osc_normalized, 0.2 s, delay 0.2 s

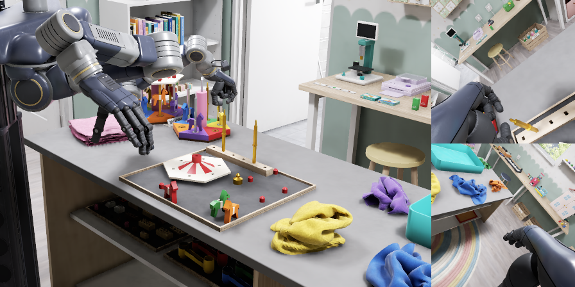R 298 -470 386, 1 0 -100, 94 -34 1, 96, tips 15 -12 123, 21 106 124, 4 106 125, -13 107 122, -28 104 102. L 490 414 192, 0 1 -100, -69 -72 0, 10, tips 18 -29 106, 18 -64 108, 6 -44 74, -10 -40 66, -21 -39 60. Base. Camera 502 -1612 816, -2 94 -35, 100 3 2

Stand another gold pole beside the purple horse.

[0.000, 0.000, 0.000, 0.000, 0.000, 0.000, -1.00, 0.000, 0.000, 0.000, 0.000, 0.000, 0.000, 0.000, 0.000, 0.000, 0.000, 0.000, 0.000, 0.000, 0.000, 0.000, -0.001, -0.001, -0.005, 0.005, -0.001, 0.003, 0.79, 0.000, 0.000, 0.000, 0.000, 0.000, 0.000, 0.000, 0.000, 0.000, 0.000, 0.000, 0.000, 0.000, 0.000, 0.000, 0.000, 0.000, 0.000]
